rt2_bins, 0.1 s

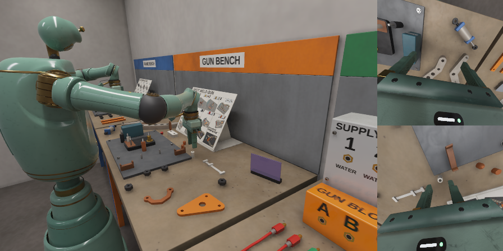R 534 -252 920, 0 0 -100, 13 99 0, 40. L 324 299 1044, 0 0 -100, 0 100 0, 110. Base. Camera 117 -1027 1287, 44 85 -30, 88 -48 -6

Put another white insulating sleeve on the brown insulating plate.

0 128 128 125 128 128 128 163 128 128 128 128 128 128 0 128 128 128
